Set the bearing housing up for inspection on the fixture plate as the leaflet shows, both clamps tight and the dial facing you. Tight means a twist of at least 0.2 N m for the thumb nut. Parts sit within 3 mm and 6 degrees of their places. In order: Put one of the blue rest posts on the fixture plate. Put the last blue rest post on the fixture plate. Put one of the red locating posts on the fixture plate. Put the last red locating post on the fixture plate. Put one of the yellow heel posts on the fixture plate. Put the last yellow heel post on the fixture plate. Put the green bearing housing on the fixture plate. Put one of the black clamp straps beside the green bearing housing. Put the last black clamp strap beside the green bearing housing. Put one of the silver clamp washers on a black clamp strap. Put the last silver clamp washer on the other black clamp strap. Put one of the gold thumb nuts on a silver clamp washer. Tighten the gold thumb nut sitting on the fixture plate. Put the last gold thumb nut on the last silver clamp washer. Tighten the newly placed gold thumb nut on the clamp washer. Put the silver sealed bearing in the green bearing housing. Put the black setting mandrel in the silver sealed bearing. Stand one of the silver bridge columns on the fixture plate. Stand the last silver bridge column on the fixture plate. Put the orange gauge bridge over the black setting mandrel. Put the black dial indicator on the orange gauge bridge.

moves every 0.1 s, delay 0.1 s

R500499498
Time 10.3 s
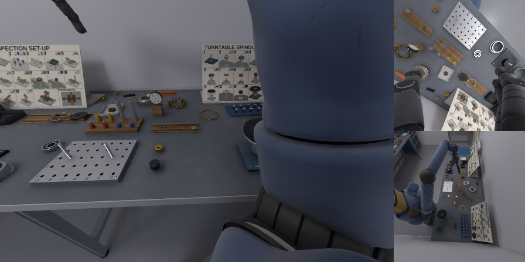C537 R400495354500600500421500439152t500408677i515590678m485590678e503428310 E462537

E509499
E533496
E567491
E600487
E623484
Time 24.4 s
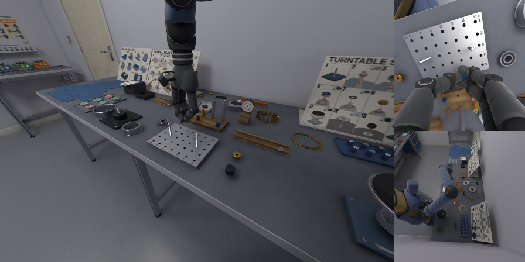C534 R489557356501600500440500580000t500495674i515506676m485504675e593452319 E497534

R491516495
R496515498m500493497
R498509499
R499503499500500500500
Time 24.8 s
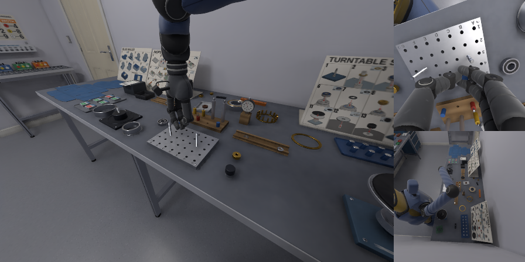C534 R486563354500600500441500581000t500495674i515506676m485504675e591454323 E497534

hold
hold
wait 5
R500493499
R500487499500499500500e501494493
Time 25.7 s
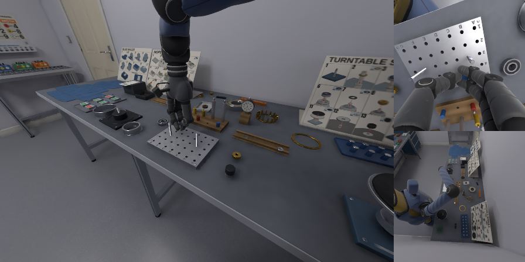C534 R485564354500600500441500581000t500495674i515506676m485504675e591455324 E497534

R500487499500493500500
R499491499500487500500
R500494500500484500500
R500495500500483500500
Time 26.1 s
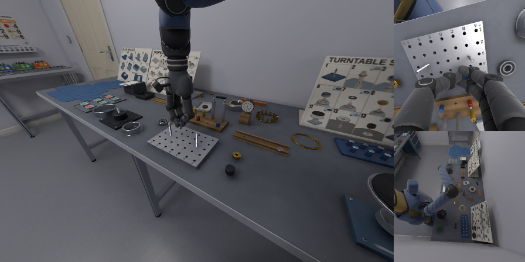C534 R486560354499600500434500575000t500495674i515506676m485504675e591452321 E497534

R500496499500483500500e499495494
R499496499500483499500
R499496499501483499500
R500496500501483500500
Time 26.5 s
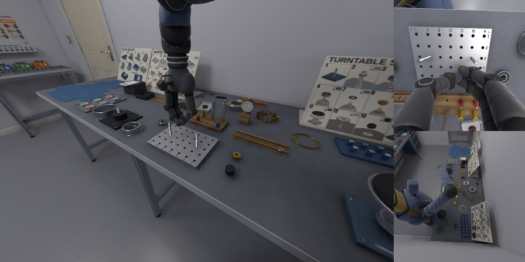C534 R486558354500600500417500556000t500495674i515506676m485504675e590450319 E497534

R501496500500483500500
R501496500500483500500
R500496499500483500500e500496494
R500495499500483500500
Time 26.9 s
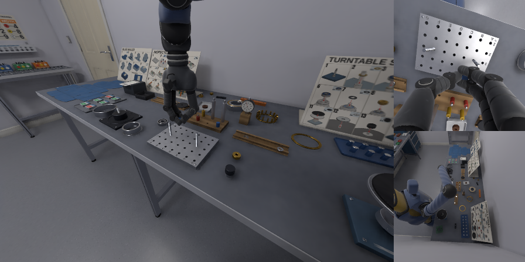C534 R486557355500600500406500534000t500495674i515506676m485504675e590449317 E497534

R500495499500483500500
R500496500500483500500
R501496500500483500500e501496495
R501496499500483500500
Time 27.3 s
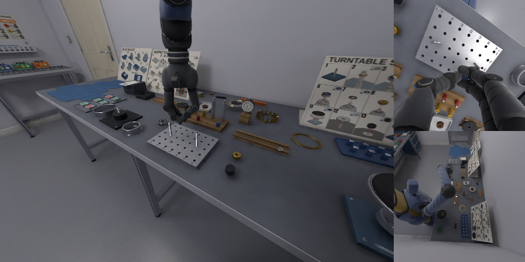C534 R487556355500600500401500512000t500495674i515506676m485504675e590447314 E497534

R501496499500483500500
R502496499500484500500
R501497499501490500500
hold
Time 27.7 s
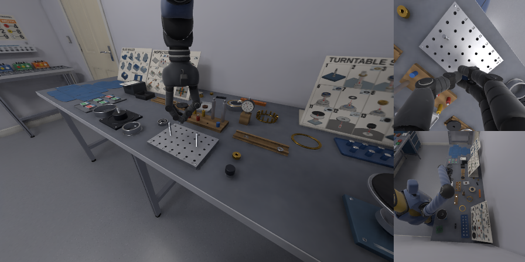C534 R488555355500600500401500487000t500495674i515506676m485504675e590445312 E497534

hold
hold
hold
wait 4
R499499500499493500500e497498498
